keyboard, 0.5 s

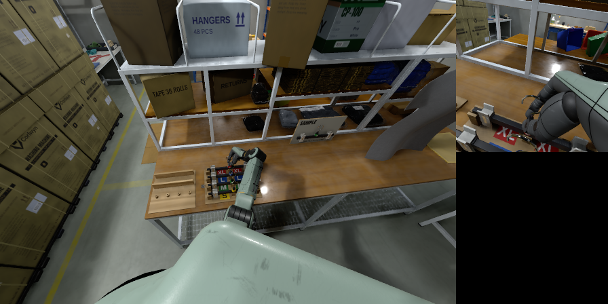R 10 797 613, -46 89 -4, -13 -3 99, 0, tips 20 42 148, 22 65 150, 8 54 76, -14 52 67. Base. Head -69 49. Camera 911, 0 75 66, 100 0 0

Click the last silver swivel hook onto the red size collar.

> f4 s1
